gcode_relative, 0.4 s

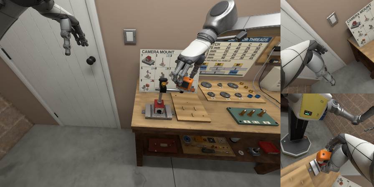R 525 -166 252, 1 0 -100, -54 84 0, 69, tips 12 8 134, 25 93 136, 7 94 135, -11 43 71. L 586 292 354, 0 0 -100, -100 0 0, 104, tips 9 10 133, 25 -112 135, 7 -113 135, -11 -113 131. Base. Camera 141 5 486, 77 4 -64, 5 -100 0

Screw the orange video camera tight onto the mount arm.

T1 G91 G1 X0.4 Y0.7 Z0.0 A-0.1 B-0.3 C46.0 S69.1
T2 G91 G1 X-0.1 Y0.7 Z-0.1
